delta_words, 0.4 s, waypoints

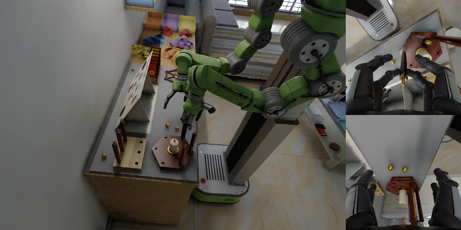R 91 719 720, -3 90 -43, 100 0 -7, 126, tips 19 -74 147, 18 74 147, -18 74 147, -18 -74 147. L 133 643 555, 0 100 1, -56 1 -83, 47, tips 18 31 147, 18 -31 146, -18 -13 145, -18 13 145. Base. Camera 1645, 6 74 67, 100 -8 0

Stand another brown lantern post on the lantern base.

R up 1i500500500m500500500r500499500 L down 4 tipnear 1 close 1t500500500i500499500m500517492r500483492 B500501500
